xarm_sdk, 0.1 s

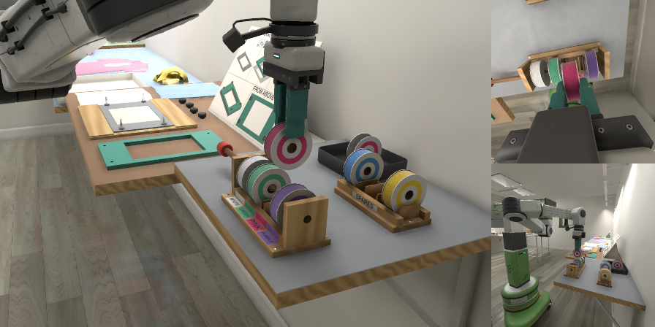R 688 -98 170, 0 0 -100, 5 -100 0, 24. Camera 381 -721 383, 33 87 -37, 94 -35 1
arm.set_servo_cartesian([688.0, -98.4, 169.7, 179.8, -0.1, 2.8])
arm.set_gripper_position(213)

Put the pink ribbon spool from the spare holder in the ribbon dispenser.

arm.set_servo_cartesian([676.9, -98.4, 167.3, 180.0, 0.2, 2.8])
arm.set_gripper_position(123)
